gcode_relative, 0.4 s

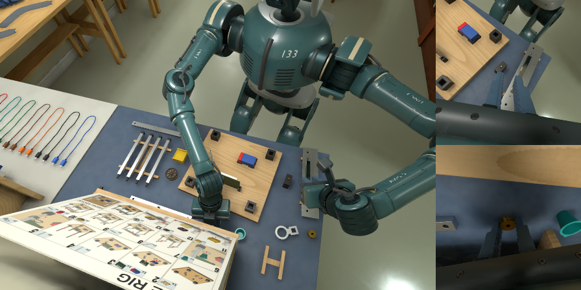R 597 83 19, 30 17 -94, -48 88 0, 23. L 371 272 185, -50 -40 -77, -63 78 0, 17. Base. Camera 697 226 805, -40 -33 -86, -55 83 -6

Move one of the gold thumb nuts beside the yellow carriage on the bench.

T1 G91 G1 X-11.1 Y-12.1 Z47.9 A-0.4 B1.8 C-8.8 S0.5
